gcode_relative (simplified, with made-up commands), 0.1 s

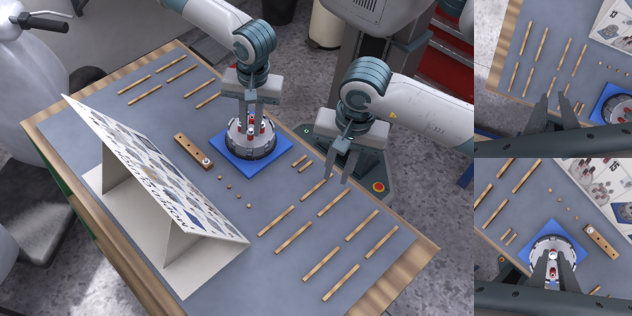R 507 46 112, 0 0 -100, 58 -81 0, 20. L 488 288 160, 0 0 -100, 50 -87 0, 24. Camera 976 531 909, -39 -45 -81, -75 66 -1

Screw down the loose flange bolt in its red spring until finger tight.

T1 G91 G1 X0.0 Y-0.1 Z0.0 A0.3 B-0.2 C0.1 S0.0
